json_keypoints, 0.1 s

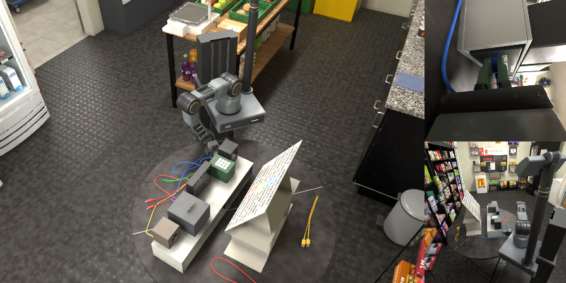R 329 -153 52, 99 13 -7, 7 2 100, 12. Base. Camera 1546 -640 1535, -66 24 -72, 33 94 1
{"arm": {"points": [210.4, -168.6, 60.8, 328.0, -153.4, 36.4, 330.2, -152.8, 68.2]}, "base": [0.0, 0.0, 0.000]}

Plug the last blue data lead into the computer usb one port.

{"arm": {"points": [216.3, -165.8, 59.6, 334.1, -149.5, 41.2, 335.5, -149.1, 61.2]}, "base": [0.1, 0.0, 0.000]}
